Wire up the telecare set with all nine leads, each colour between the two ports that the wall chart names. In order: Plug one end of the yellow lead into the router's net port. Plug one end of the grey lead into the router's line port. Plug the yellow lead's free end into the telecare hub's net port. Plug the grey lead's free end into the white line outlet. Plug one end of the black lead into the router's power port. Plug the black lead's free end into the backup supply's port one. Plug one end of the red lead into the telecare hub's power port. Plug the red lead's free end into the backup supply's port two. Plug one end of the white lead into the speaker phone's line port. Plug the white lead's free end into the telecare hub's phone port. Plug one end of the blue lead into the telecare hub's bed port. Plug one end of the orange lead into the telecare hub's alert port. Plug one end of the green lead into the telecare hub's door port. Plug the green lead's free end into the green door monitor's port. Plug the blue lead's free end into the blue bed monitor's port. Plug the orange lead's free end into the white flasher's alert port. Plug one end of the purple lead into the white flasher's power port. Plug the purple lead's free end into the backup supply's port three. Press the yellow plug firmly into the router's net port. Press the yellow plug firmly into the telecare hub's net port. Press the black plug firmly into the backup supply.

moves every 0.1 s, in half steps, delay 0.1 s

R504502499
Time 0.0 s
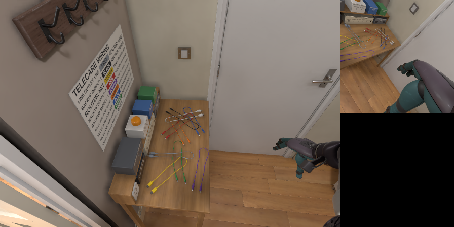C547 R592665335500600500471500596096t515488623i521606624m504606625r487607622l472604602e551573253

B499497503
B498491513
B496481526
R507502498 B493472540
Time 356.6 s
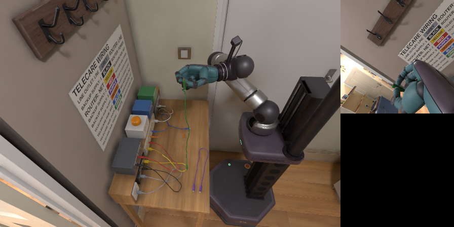C547 R499595364444498417417500556000t517535606i519555608m507545563r490543556l478542551e548642467

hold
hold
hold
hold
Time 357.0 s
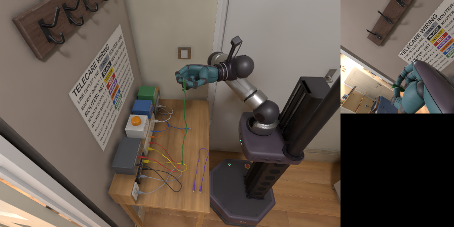C547 R499595364444498417417500556000t517535606i519555608m507545563r490543556l478542551e548642467

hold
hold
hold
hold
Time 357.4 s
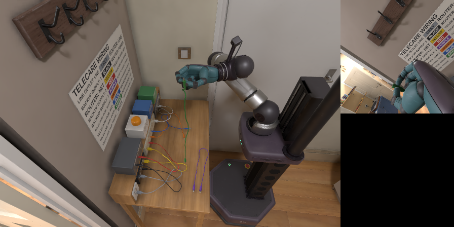C547 R499595364444498417417500556000t517535606i519555608m507545563r490543556l478542551e548642467

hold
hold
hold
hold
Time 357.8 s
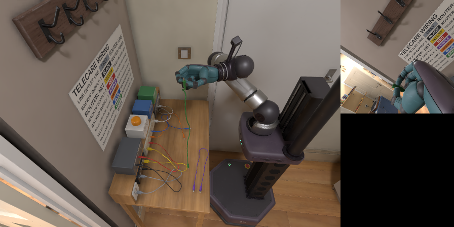C547 R499595364444498417417500556000t517535606i519555608m507545563r490543556l478542551e548642467

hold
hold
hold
Rt501506498
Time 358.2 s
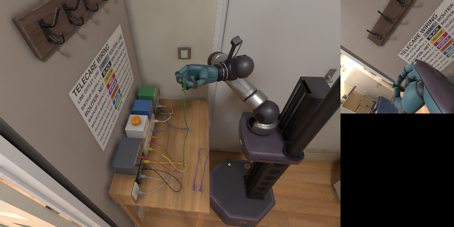C547 R499595364444498417417500556000t517535606i519555608m507545563r490543556l478542551e548642467

hold
hold
hold
hold
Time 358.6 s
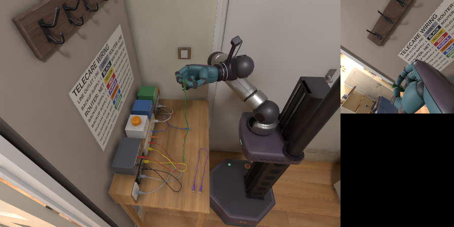C547 R499595364444498417417500556000t517535606i519555608m507545563r490543556l478542551e548642467

hold
hold
hold
hold
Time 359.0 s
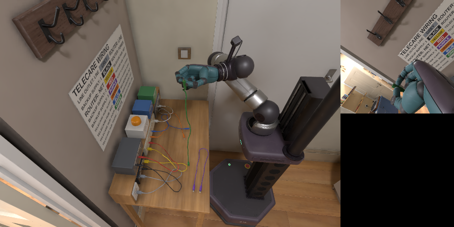C547 R499595364444498417417500556000t517535606i519555608m507545563r490543556l478542551e548642467

R506504520500508500500
R508510541500514500500
R510514559500520500500
R511516563500520500500
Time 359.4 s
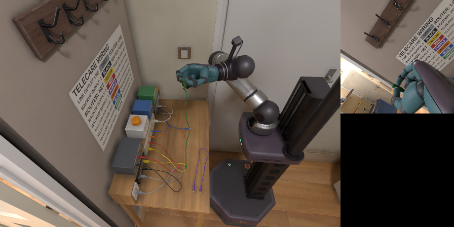C547 R500597368440498420420500560000t517535606i519555608m507545563r490543556l478542551e549642468

R510516565500522500500
R510516562500522500500
R510516562500522500500
R510516562500522500500
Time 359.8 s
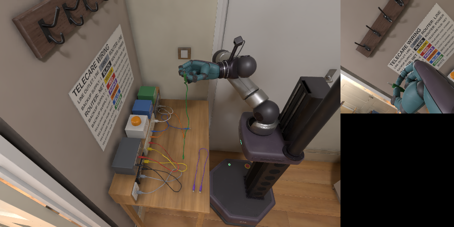C547 R501599379431498428428500569000t517535606i519555608m507545563r490543556l478542551e555643474

R510516562500522500500
R510516562500522500500
R510516562500522500500e550498526
R510516562500522500500e560494527
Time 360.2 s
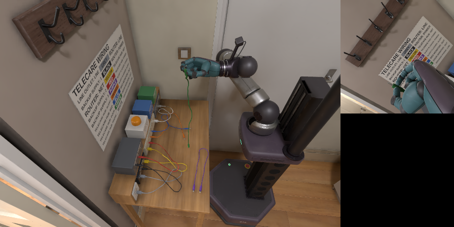C547 R502602390422498437437500578000t517535606i519555608m507545563r490543556l478542551e561645478

R510516562500522500500e564492526
R510518559500522500500e554496522
R508530544501518499500e538500515
R506546525500516497500
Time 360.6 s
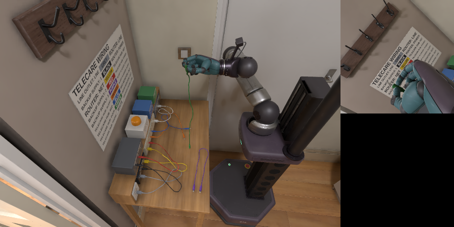C547 R502605401415498448448500585000t517535606i519555608m507545563r490543556l478542551e571644483

R502574513503516494500
R499598510504518493500
R492614514505520489500
R483622520505522486500
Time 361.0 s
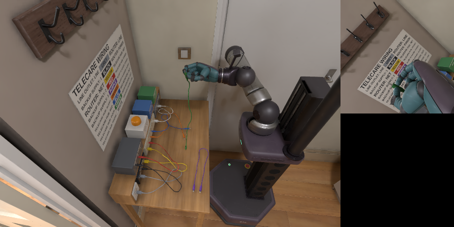C547 R502618404410501456456500590000t517535606i519555608m507545563r490543556l478542551e574644484

R472620526507522484500t501507496i502492495
R461618529508520480500t501509496
R455614532508518477500t501510495i502490494e483504495
R451612533508518474500t501511494i501489493e477506495
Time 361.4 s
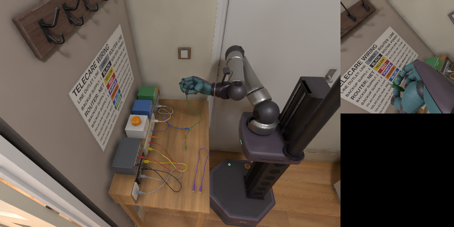C547 R497639409406511467467500595000t517536606i520555609m507545563r490543556l478542551e574644484

R451610536508518474500t502512494i502488492e473508493
R453610538507518473500t501513493
R458612540507518470500
R464612546507520470500t502513493
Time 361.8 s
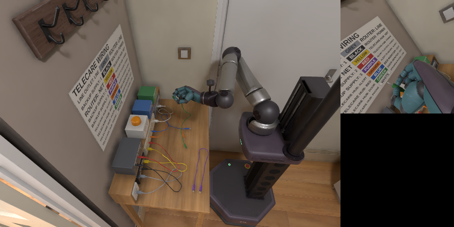C547 R488659415406527478477501597000t517536606i519555608m507545563r490543556l478542551e570645483

R471612550505520469500
R476612554505520466500e479524499
R481612557505520466500e482530505
R484612560504520465500
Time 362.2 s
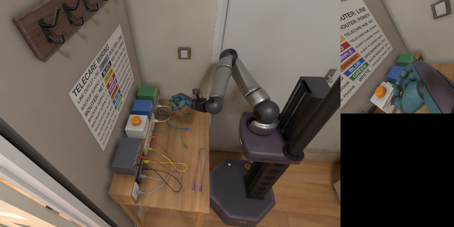C547 R483678424411544489488501599000t517536607i519555608m507545563r490543556l478542551e567647482

R487612560502520466500
R487612557501520467500
R487614554501518467500e477538500
R487614551499516469500e479544502
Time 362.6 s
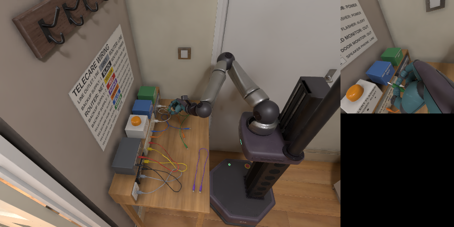C547 R481698435420560500500501600000t517536606i519555608m507545563r490543556l478542551e564652483

R490616548498512470500e482548502
R491616544498510473500e485550505
R491618541500508475500e483550503
R489618540498506476500e483552500
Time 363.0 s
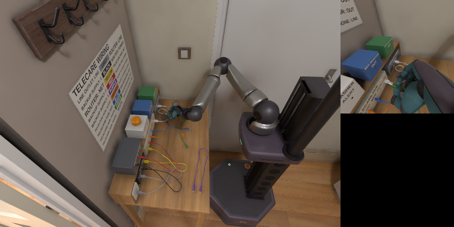C547 R479718443432573504507501600000t517536606i519555608m507545563r490543556l478542551e561660483

R484620540498506479500e482554499
R478620537500506480500e476556493
R462616533498504484500e467560485
R448610528498502487500e464560482
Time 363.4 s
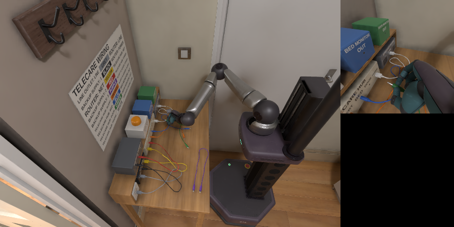C547 R476739450442581506511500599000t517536606i519555608m507545563r490543556l478542551e557669483

R431598525500500492500e457556475
R424586521500498494500
R427564515
R439542511
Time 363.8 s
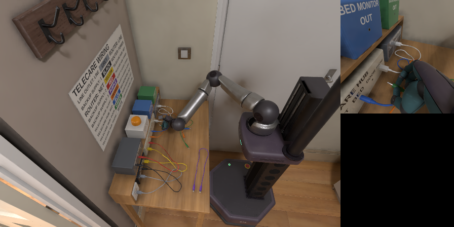C547 R464756454446584506511500599000t517536606i519555608m507545563r490543556l478542551e550679479

R463522506500500500500
hold
Rt501512494i502489493
Rt501508496i502492495
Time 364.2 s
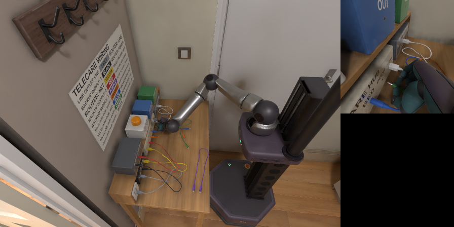C547 R458761455447584506511500599000t517536607i519555608m507545563r490543556l478542551e546682476

Rt501506497i501493496
hold
hold
hold
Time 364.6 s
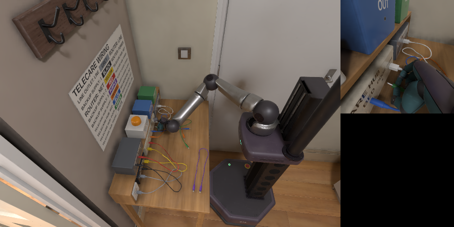C547 R458761455447584506511500599000t517536607i519554608m507545563r490543556l478542551e546682476

R500498497
hold
hold
hold
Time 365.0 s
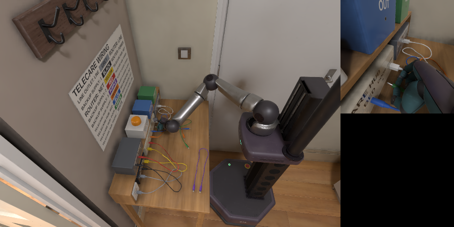C547 R458761455446584506511500599000t517536607i519554608m507545563r490543556l478542551e546682475

hold
R494494503490500502500
R489490506482500502500
R486490506482500502500
R489494503
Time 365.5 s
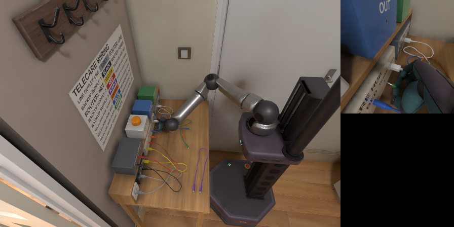C547 R456760455446584500511506599000t517535607i519554608m507545563r490543556l478542551e547682476

R490496502
R492498500
R494494500
R494492500t501508496i502492496e497504497
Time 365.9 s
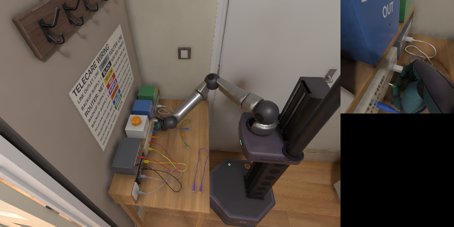C547 R455759455446584498511509599000t517535607i519554609m507545563r490543556l478542551e547682477

R496488501t501510495i502491495e499502499
R494486503t501511494i502490493
R493488504t501513493i501489492
Rt502514493i501488492
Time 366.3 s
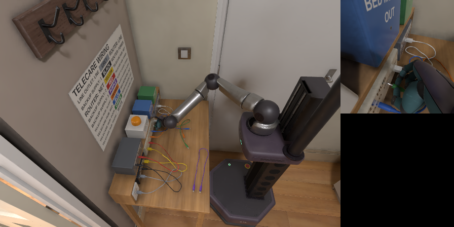C547 R454758455446584498511509599000t516535607i519554609m507545563r490543556l478542551e547682477

Rt503514492i502487491
hold
hold
hold
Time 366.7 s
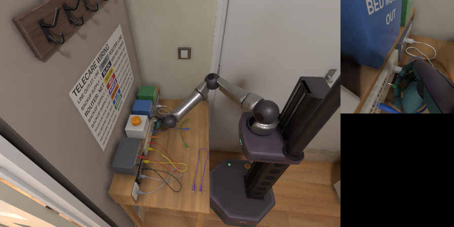C547 R454758456446584498511509599000t516536607i520554609m507545563r490543556l478542551e547682477

hold
R500498500
R508498500
R516498498
